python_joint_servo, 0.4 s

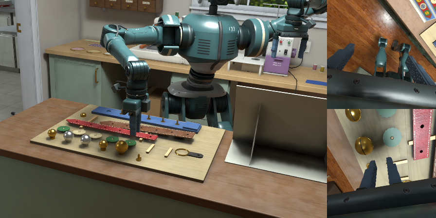R joints 97 57 -108 71 -82 80 -44, 527 -428 92, -1 0 -100, -85 53 1, 22. L joints -33 133 59 113 129 -90 56, 364 204 322, 0 0 -100, 0 -100 0, 110. Torso joints 380. Base. Camera 1588 -613 581, -90 24 -35, 23 97 6
right.servo_j([1.689, 0.989, -1.882, 1.245, -1.434, 1.396, -0.776])
right.gripper.move(0.022)
left.servo_j([-0.573, 2.329, 1.024, 1.975, 2.245, -1.564, 0.972])
left.gripper.move(0.110)
torso.move(0.380)
base.move(0.000, 0.000, 0.000)

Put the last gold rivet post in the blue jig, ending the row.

right.servo_j([1.565, 0.756, -1.847, 0.846, -1.386, 1.358, -0.938])
left.servo_j([-0.573, 2.329, 1.024, 1.974, 2.246, -1.564, 0.972])
